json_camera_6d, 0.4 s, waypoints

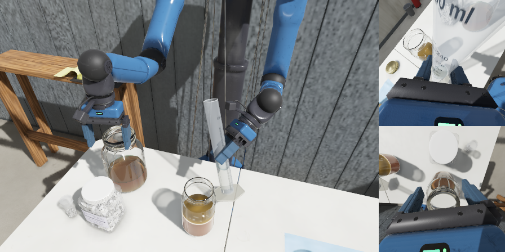R -226 46 714, -2 85 53, -100 -5 5, 94. L 87 90 762, -67 74 6, -17 -23 96, 45. Camera 710, 0 -79 -62
{"right": {"position": [-0.226, 0.046, 0.714], "rotation": [-0.073, 0.525, -0.848, -0.997, -0.053, 0.053], "gripper": 0.094}, "left": {"position": [0.087, 0.090, 0.762], "rotation": [-0.722, -0.635, -0.276, -0.166, -0.229, 0.959], "gripper": 0.045}}

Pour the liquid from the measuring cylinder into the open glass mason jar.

{"right": {"position": [-0.226, 0.046, 0.714], "rotation": [-0.073, 0.524, -0.848, -0.997, -0.054, 0.053], "gripper": 0.094}, "left": {"position": [0.117, 0.119, 0.729], "rotation": [-0.824, -0.507, -0.254, -0.287, -0.014, 0.958], "gripper": 0.036}}
